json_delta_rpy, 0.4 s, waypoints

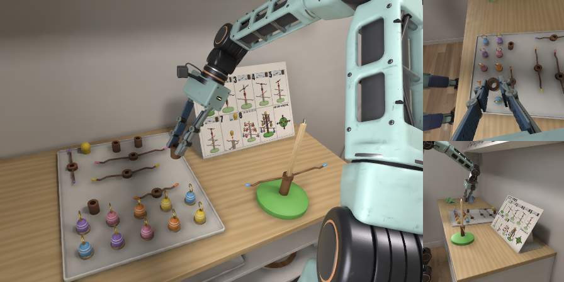R 518 48 979, -12 52 -84, 97 22 0, 25. Base. Camera -60 279 1424, 72 -41 -57, -45 -89 7

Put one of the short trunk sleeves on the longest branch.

{"arm": {"position": {"x": -41.3, "y": -119.0, "z": 72.4}, "rotation": {"roll": -0.1, "pitch": 0.7, "yaw": -15.6}, "grip": 0.10}, "base": {"forward": -0.1, "left": 0.0, "turn_left": 0.0}}
